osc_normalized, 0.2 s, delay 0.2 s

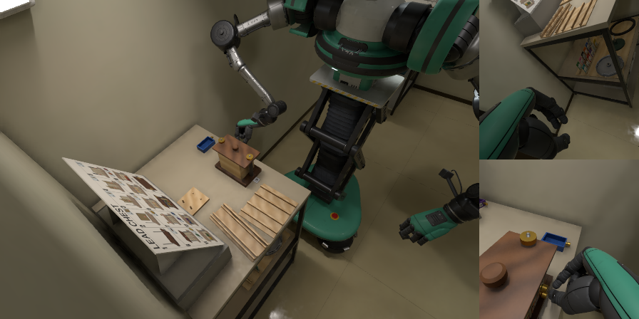R 370 -247 870, 47 1 -88, 3 -100 0, 0, tips 16 38 125, 16 55 125, 6 44 74, -10 40 66, -21 39 59. L 306 409 845, 0 0 -100, -80 60 0, 13, tips 15 -33 124, 24 -61 125, 7 -61 125, -10 -40 66, -21 -39 60. Base. Camera 862 297 1672, -41 -48 -78, -67 74 -9

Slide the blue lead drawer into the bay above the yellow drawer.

[-0.028, -0.016, 0.004, 0.000, 0.000, 0.000, 1.00, 0.000, 0.000, 0.000, 0.000, 0.000, 0.000, 0.000, 0.000, 0.000, 0.000, 0.000, 0.000, 0.000, 0.000, 0.000, 0.000, 0.000, 0.000, 0.000, 0.000, 0.000, 0.73, 0.000, 0.000, 0.000, 0.000, 0.000, 0.000, 0.000, 0.000, 0.000, 0.000, 0.000, 0.000, 0.000, 0.000, 0.000, 0.000, 0.000, 0.000]
